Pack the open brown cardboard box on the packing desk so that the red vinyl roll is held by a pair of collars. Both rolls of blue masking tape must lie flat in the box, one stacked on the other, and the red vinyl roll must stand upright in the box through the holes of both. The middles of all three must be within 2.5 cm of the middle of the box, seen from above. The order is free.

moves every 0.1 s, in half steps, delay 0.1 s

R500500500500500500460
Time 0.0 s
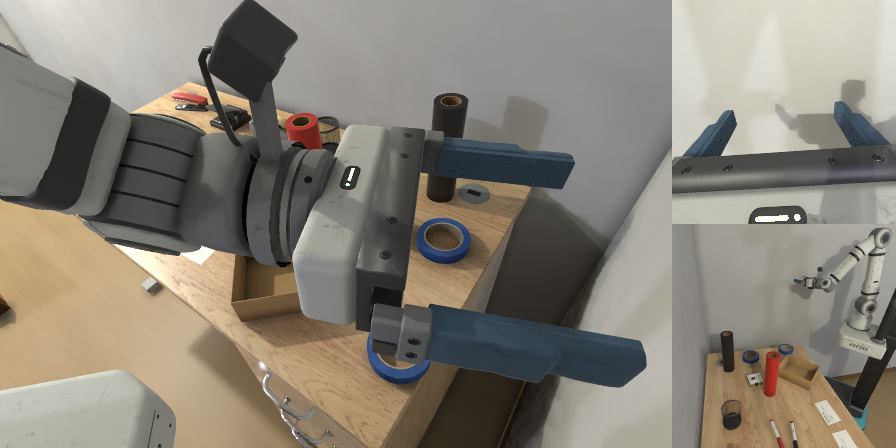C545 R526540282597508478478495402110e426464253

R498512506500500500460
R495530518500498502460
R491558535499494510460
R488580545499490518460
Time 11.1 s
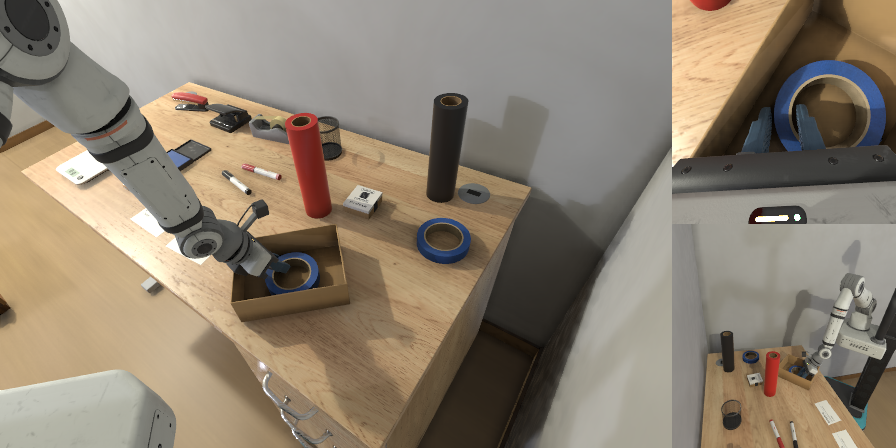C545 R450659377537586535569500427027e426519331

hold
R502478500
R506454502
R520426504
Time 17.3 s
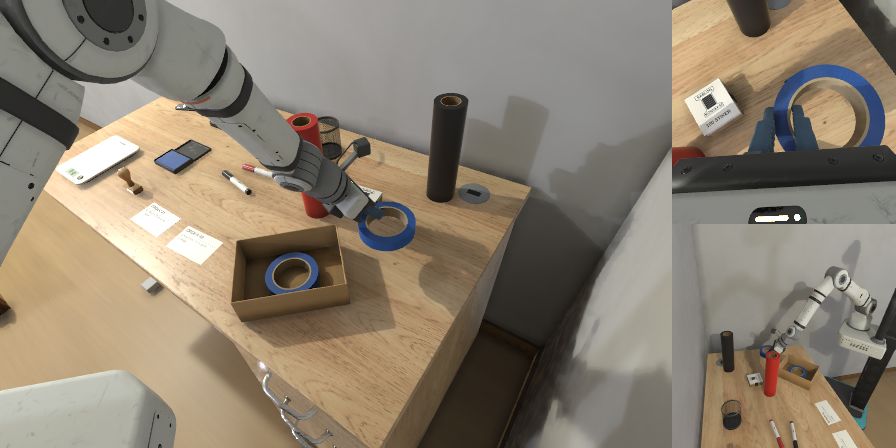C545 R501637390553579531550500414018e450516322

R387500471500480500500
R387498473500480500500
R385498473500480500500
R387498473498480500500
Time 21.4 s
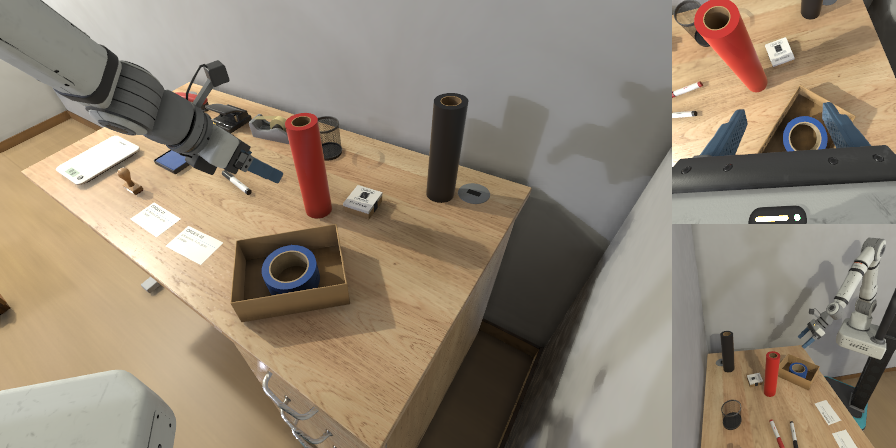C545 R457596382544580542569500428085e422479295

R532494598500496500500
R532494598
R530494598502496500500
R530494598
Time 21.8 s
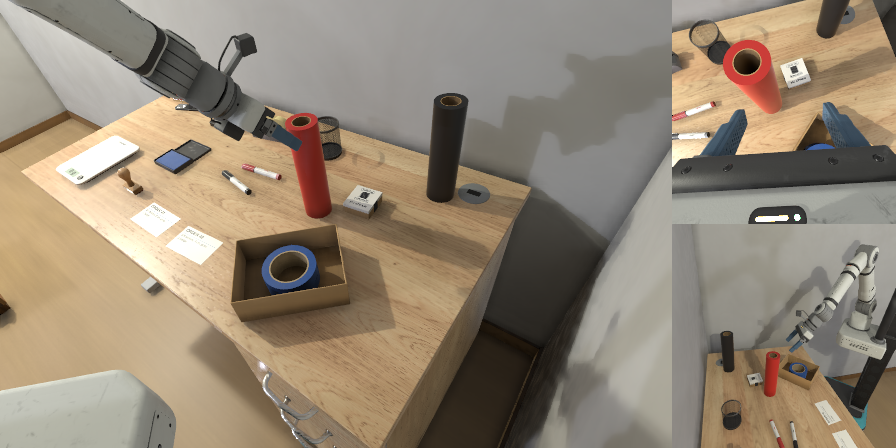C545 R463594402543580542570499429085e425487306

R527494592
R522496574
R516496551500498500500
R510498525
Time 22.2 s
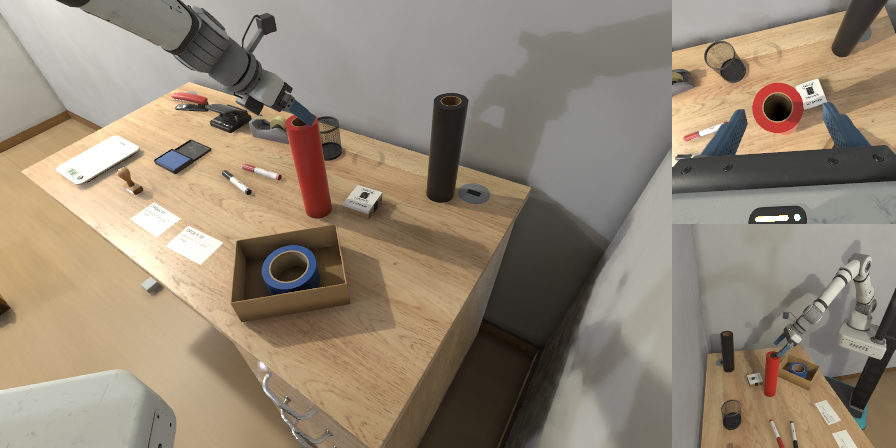C545 R468594420543580543571500430085e428497316

R505498508
hold
R498498500
hold
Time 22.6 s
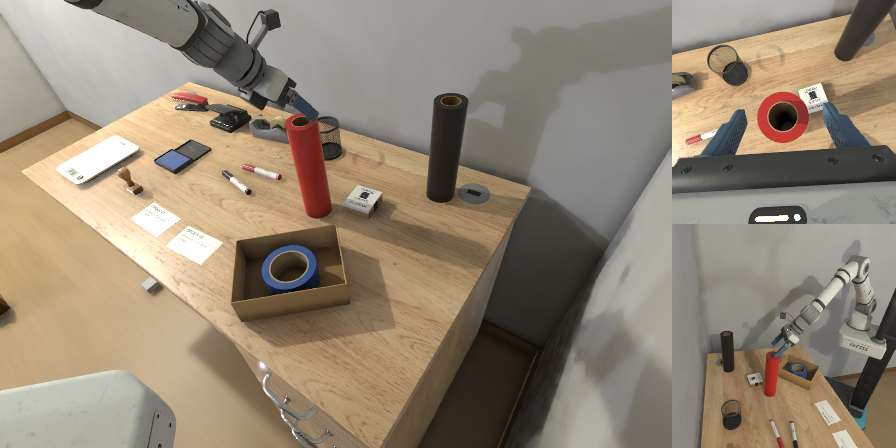C545 R469594422542580543572500430085e429499318

hold
R506514506
R511532511
R515558515
R513572515
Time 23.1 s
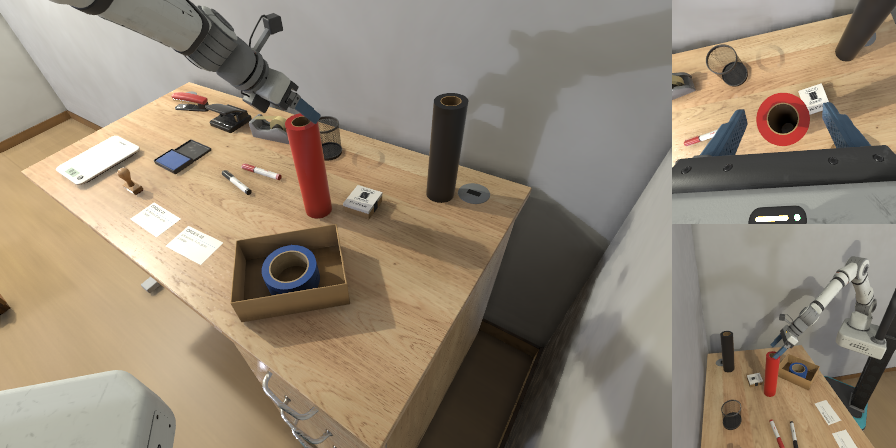C545 R470597423542580543572500430085e430502319

R509570511
R505558508
R502542504
R500530500
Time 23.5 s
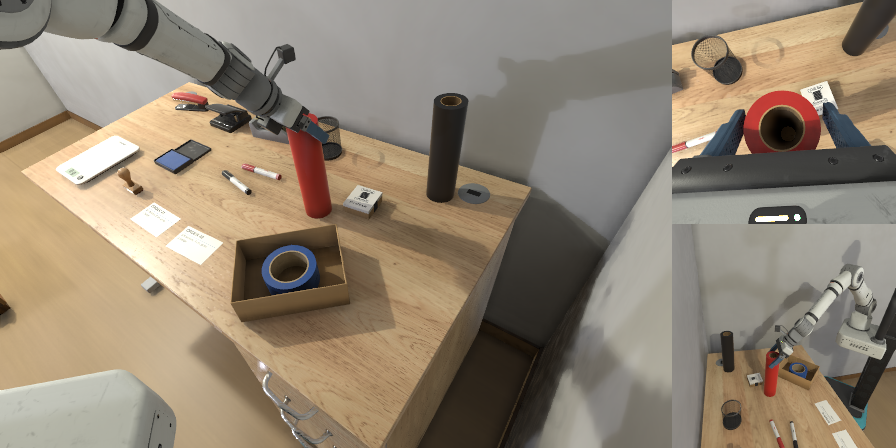C545 R472610425542580543572500430085e432510325

R500516498
hold
R500498500
R500498500502500500460
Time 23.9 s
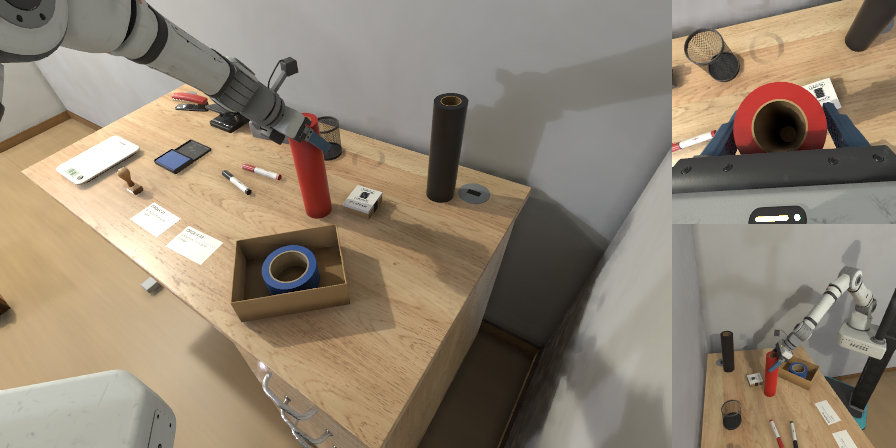C545 R472614425542580543572500430085e432512327

R500500500500500500460
R500500500500500500460
R500500500500500500460
R500500500500500500460
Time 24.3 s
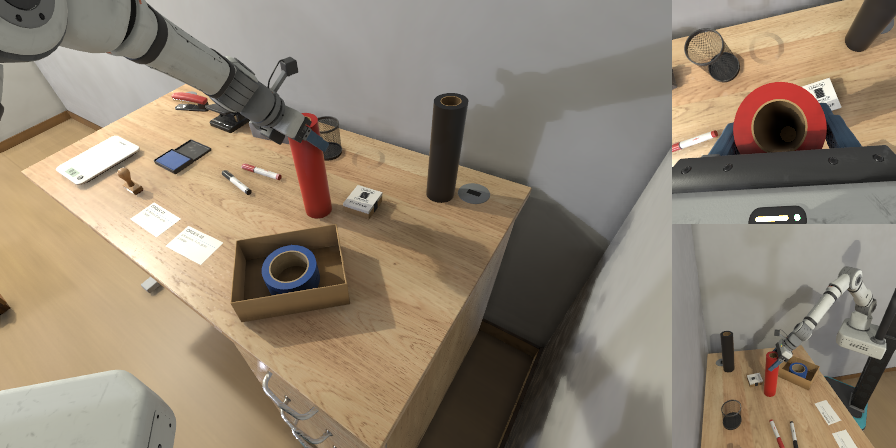C545 R472614425542579543572500430069e432512326

R500500500500500500490
R500500500500500500490
R500500500500500500490
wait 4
R500484498
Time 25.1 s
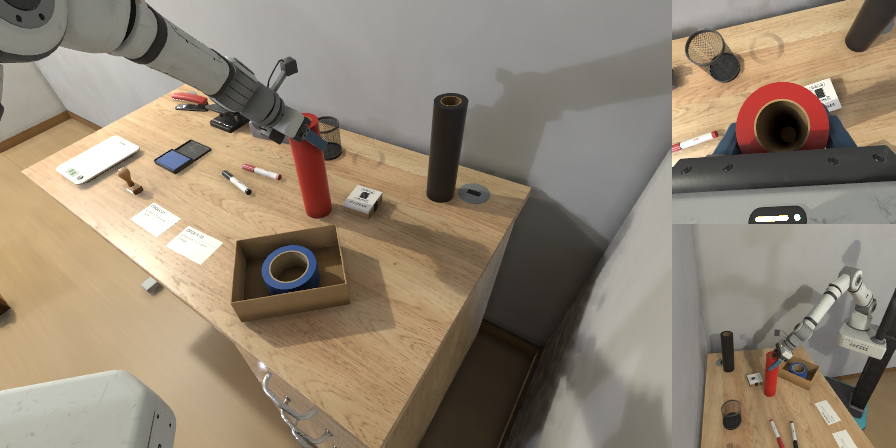C545 R472614426542579543572500430068e432512327

R500466498
R500436500
R498416494
R497410486
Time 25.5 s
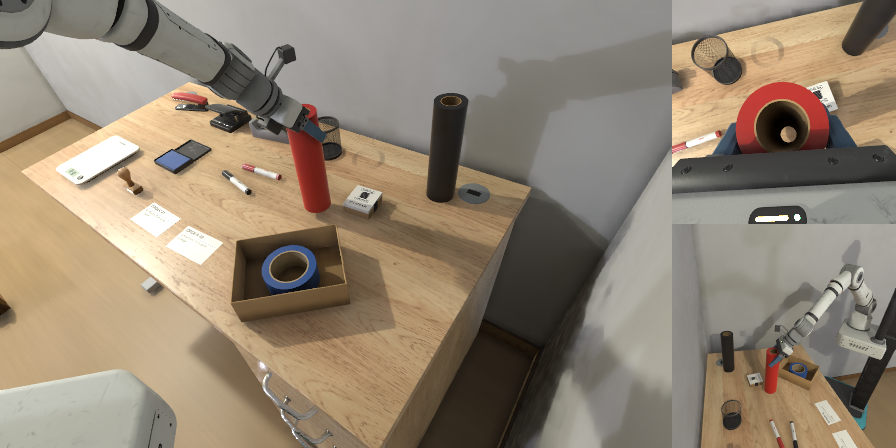C545 R472607425542580543571500430068e432509325

R494420474
R494442470
R494464474
R497484484
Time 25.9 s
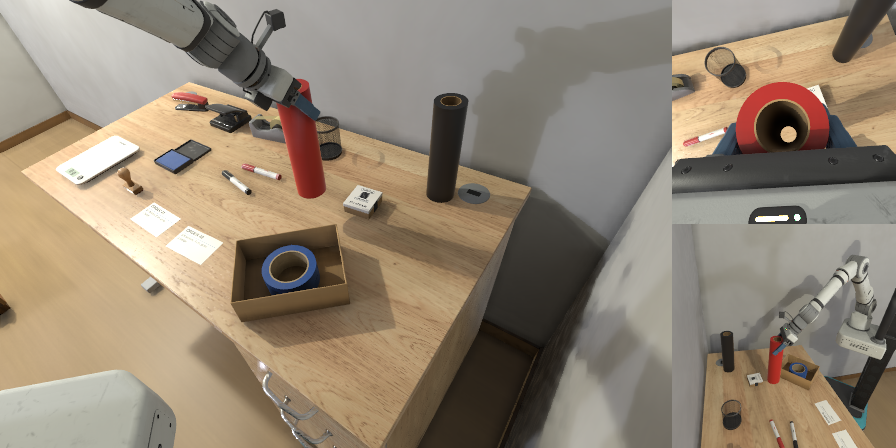C545 R471593420542580543572500430068e430499317

R500492494
hold
hold
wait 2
R494496478
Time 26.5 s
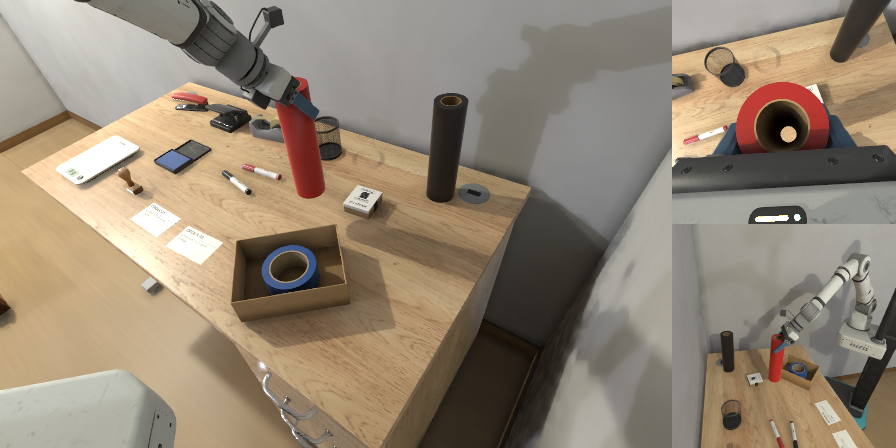C545 R471592419542579543571500430068e430497316

R488496455
R482494425500502500500
R481496407
R478498397
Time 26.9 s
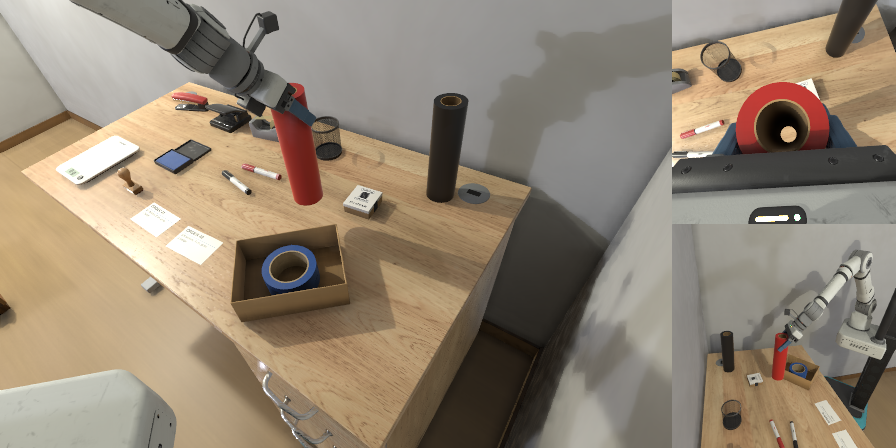C545 R469592411543579544571500430068e429492311

R478498395498504500500
R477498393
R478498395500504500500
R478506397
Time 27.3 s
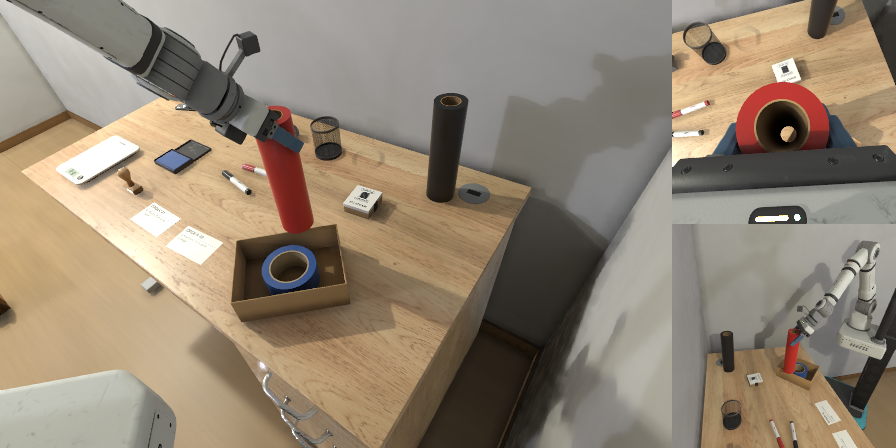C545 R465592390543580542570500429068e426481299

R480514405
R485526433498502500500
R491530465
R497522486
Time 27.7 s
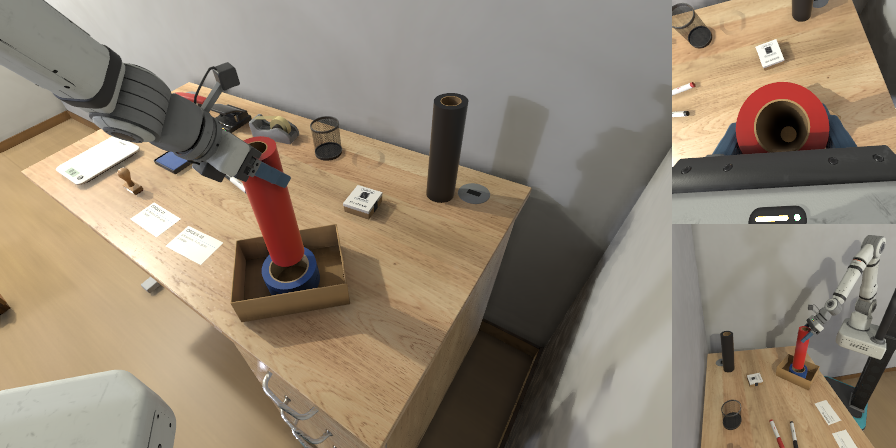C545 R461595372544579542569500428068e424476290

hold
R500498496
hold
hold
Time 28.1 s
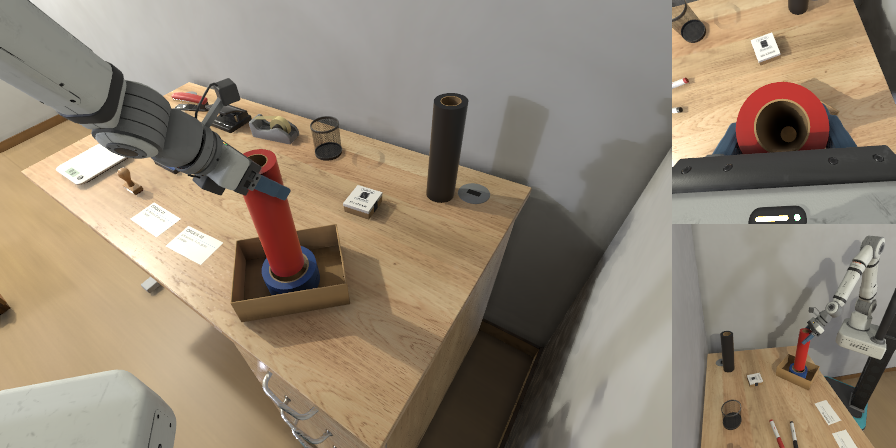C545 R461598370544580542569500427068e424476291

hold
R500500500
R502504500
R502508500
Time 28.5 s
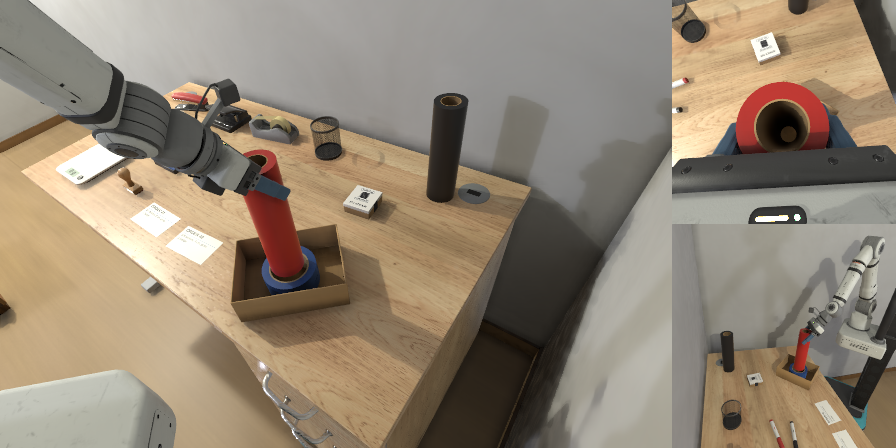C545 R461598370544580542569500427068e424477291

R500508500
R498508498
R498508498
R500508498
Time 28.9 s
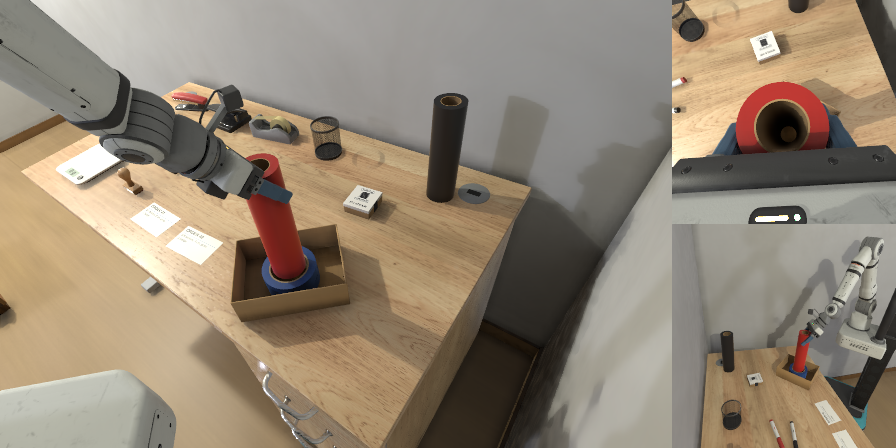C545 R461601371544580542569500427068e425478293

R500508498
R500508498
R498508498
R498508498
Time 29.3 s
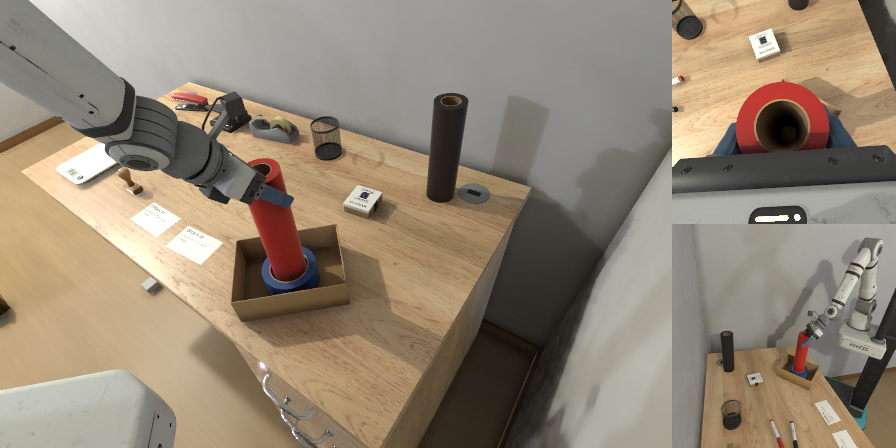C545 R461603371544580541569500427068e425479295

R498508498
R500508498
R500508498
R500508498
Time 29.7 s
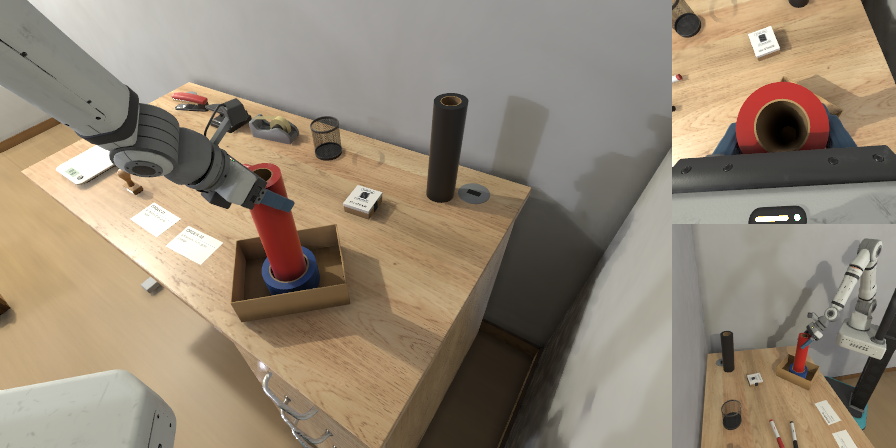C545 R461605371544580541569500427068e425480297

R500508498
R500508498
R498508498
R498508498
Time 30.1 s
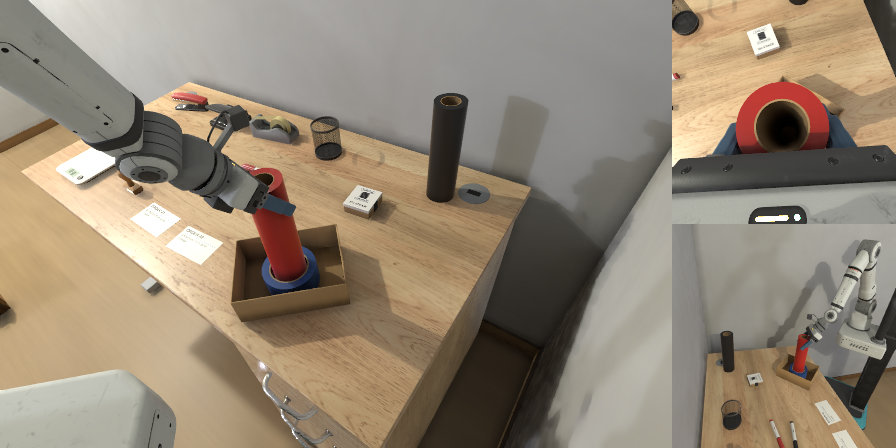C545 R461608370544580542569500427068e426481299

R498508498
R500508498
R500508498
R500508498
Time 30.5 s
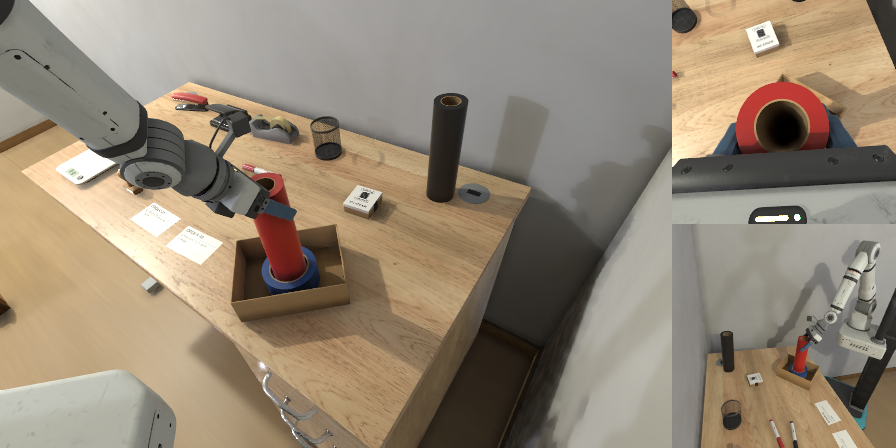C545 R461610370544580541569500427068e426483300

R498508498
R498508498
R498506500
R500506500
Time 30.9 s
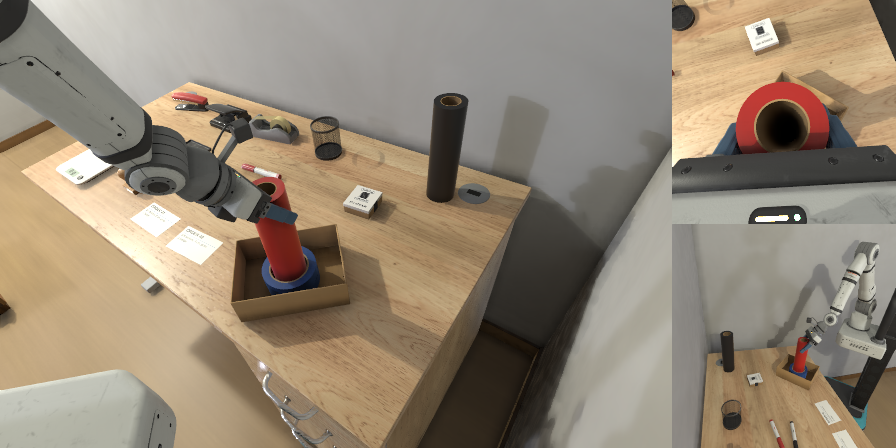C545 R461613370544580541569500427068e426484302

R500506498
R500496498
hold
hold
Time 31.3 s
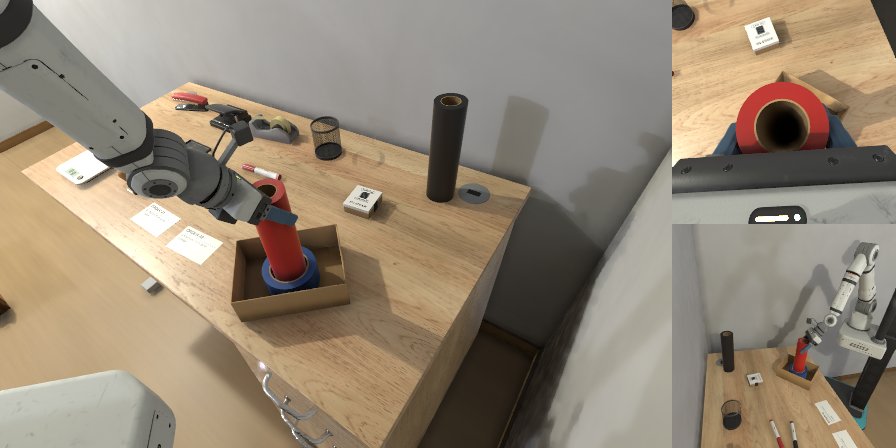C545 R461613370544580542569500427068e426484303

hold
hold
hold
R500500498502500500518
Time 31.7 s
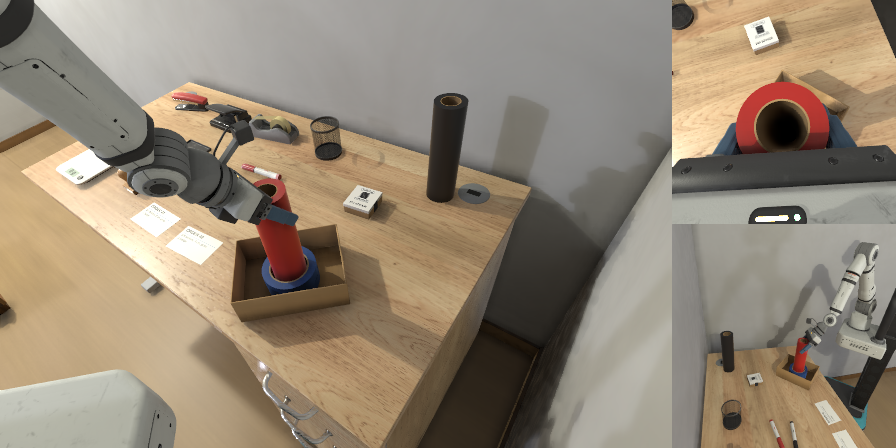C545 R461613371544580541569500427068e427484303

hold
hold
hold
hold
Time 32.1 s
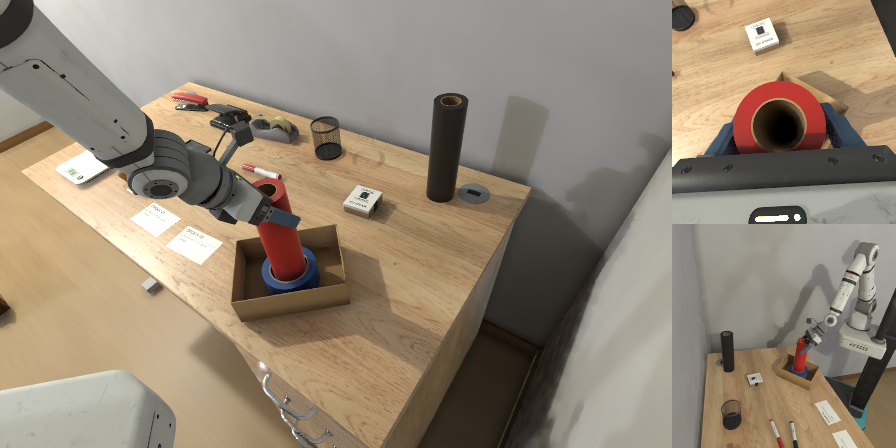C545 R461613370544579542569500427084e427484303

hold
R498498498
R491484493
R483464485
R472440474
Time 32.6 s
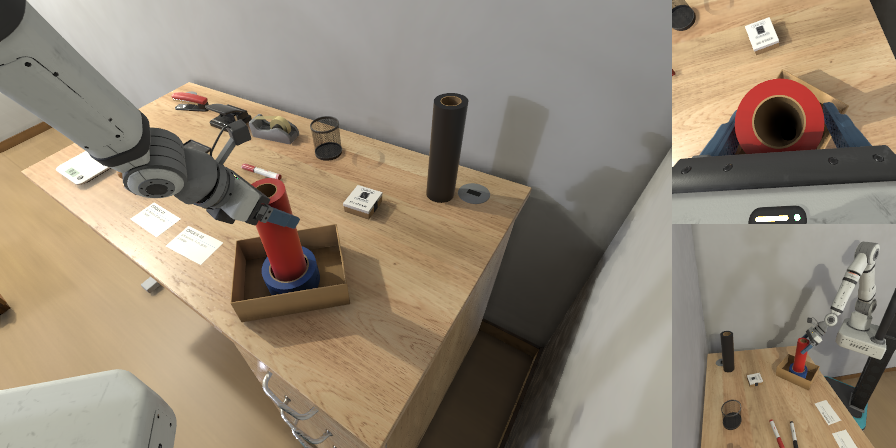C545 R460611369544579542569500427086e426484302

R463422465
R459414459
R459416459
R465432469498500500500
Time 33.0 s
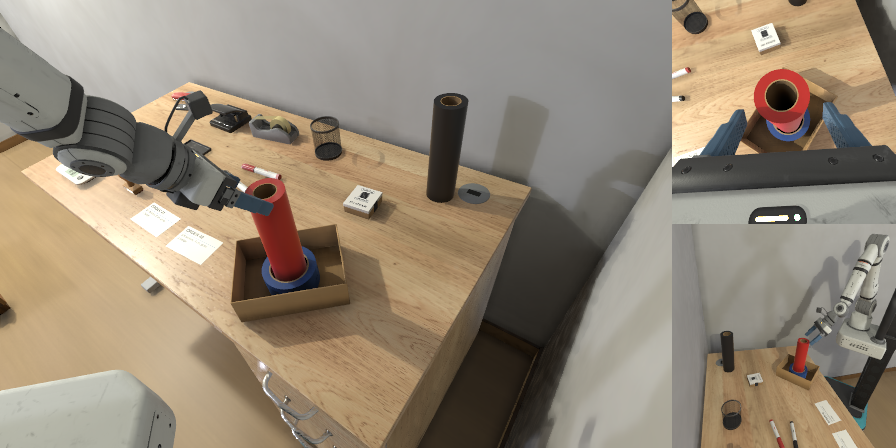C545 R452595362544579542569501427086e421474287

R476450478
R487474489
hold
hold
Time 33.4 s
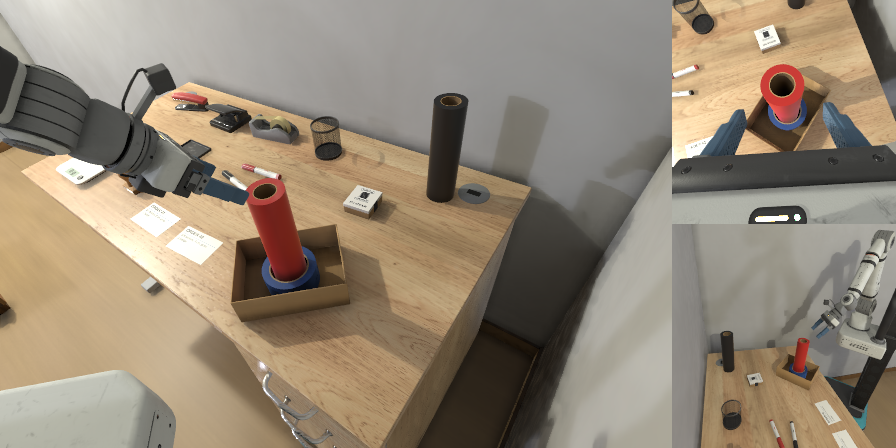C545 R448587358544579542569500427086e417468274

hold
hold
hold
hold
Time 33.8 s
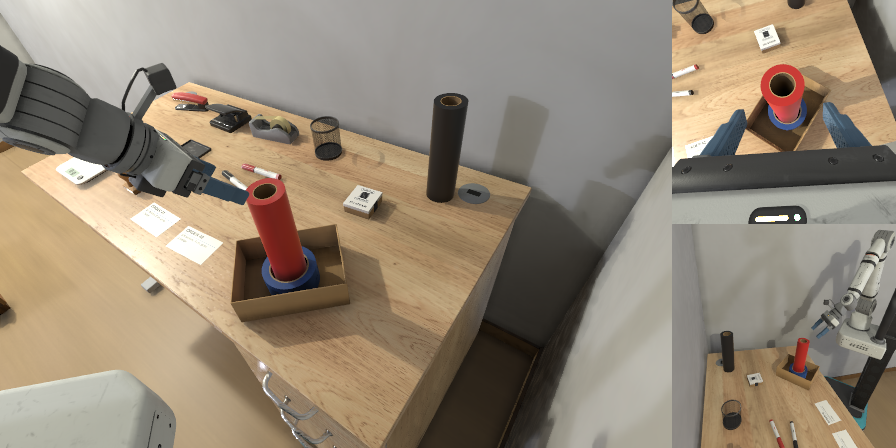C545 R448587358544579542569500427086e417468274

hold
hold
hold
hold
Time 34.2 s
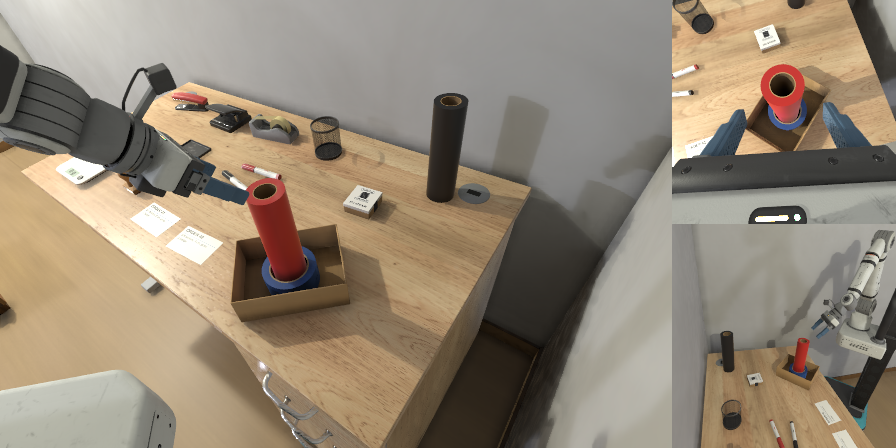C545 R448587358544579542569500427086e417468274

done
